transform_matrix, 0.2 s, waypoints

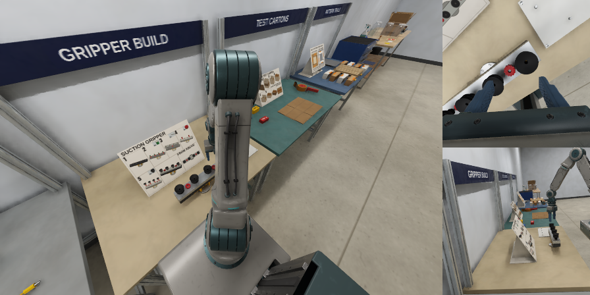R 378 -227 205, 1 -1 -100, -53 -85 0, 74. Base. Camera -17 96 827, 51 -46 -73, -67 -74 0
matrix: 0.848 -0.529 0.007 0.378 -0.529 -0.848 -0.006 -0.227 0.009 0.001 -1.000 0.205; gripper: 0.074
base: 0.000 0.000 0.000

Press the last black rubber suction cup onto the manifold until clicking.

matrix: 0.960 -0.280 0.002 0.370 -0.280 -0.960 0.001 -0.193 0.001 -0.002 -1.000 0.242; gripper: 0.077
